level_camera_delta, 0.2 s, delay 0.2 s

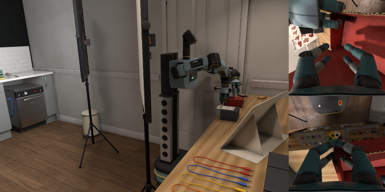R 644 537 1758, 0 100 -1, 61 1 79, 0, tips 19 -7 130, 19 4 130, -19 9 128, -19 -12 129. L 755 469 1796, -22 61 -76, 22 79 57, 35, tips 18 25 131, 19 -26 131, -19 -26 131, -19 26 131. Base. Camera 1392, -1 25 97, 100 4 0

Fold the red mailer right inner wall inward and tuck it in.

R500502500500500500500t500511495i500483490m500488494r500514494 L499504490500499501501i500499500m500500500r500500500 B500500500
